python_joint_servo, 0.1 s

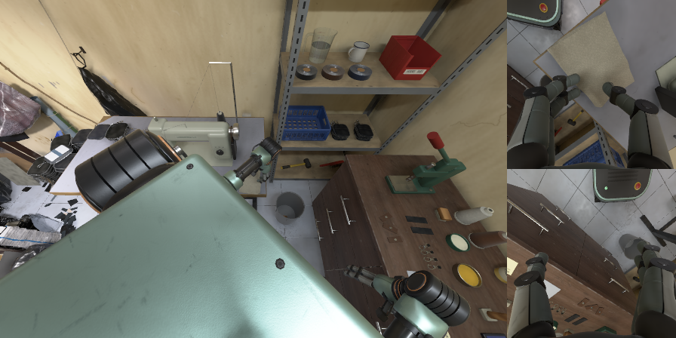R joints -11 0 121 0 -110 -90, 345 -239 949, 0 0 -100, 0 100 0, 126, tips 0 -75 146, 12 74 147, -12 74 147. L joints 5 11 89 1 -101 -85, 415 349 876, -13 18 -98, -11 98 19, 32, tips 0 25 146, 12 -24 146, -12 -24 146. Torso joints 875. Camera 101 50 1623, 37 38 -84, 72 -70 0
right.servo_j([-0.196, 0.005, 2.115, 0.003, -1.920, -1.569])
right.gripper.move(0.126)
right.move_thumb(0.000, -0.075, 0.146)
right.move_index(0.012, 0.074, 0.147)
right.move_middle(-0.012, 0.074, 0.147)
left.servo_j([0.084, 0.196, 1.554, 0.011, -1.764, -1.478])
left.gripper.move(0.032)
left.move_thumb(0.000, 0.025, 0.146)
left.move_index(0.012, -0.024, 0.146)
left.move_middle(-0.012, -0.024, 0.146)
torso.move(0.875)

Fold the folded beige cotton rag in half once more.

right.servo_j([-0.197, 0.004, 2.116, 0.002, -1.920, -1.570])
left.servo_j([0.039, 0.242, 1.609, 0.093, -1.734, -1.672])
left.move_index(0.012, -0.024, 0.147)
left.move_middle(-0.012, -0.024, 0.147)
